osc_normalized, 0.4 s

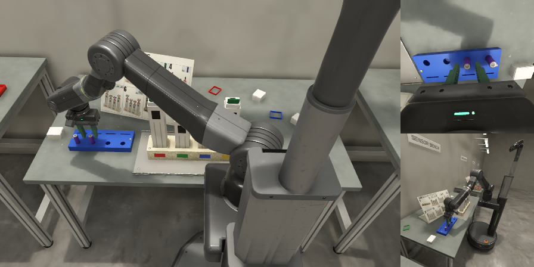R 373 595 77, 0 0 -100, 0 100 0, 38. Base. Camera -431 152 926, 70 0 -72, 2 -100 2

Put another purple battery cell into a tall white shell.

[-0.002, -0.001, -0.041, 0.000, 0.000, 0.000, 0.84, 0.000, 0.000, 0.000]
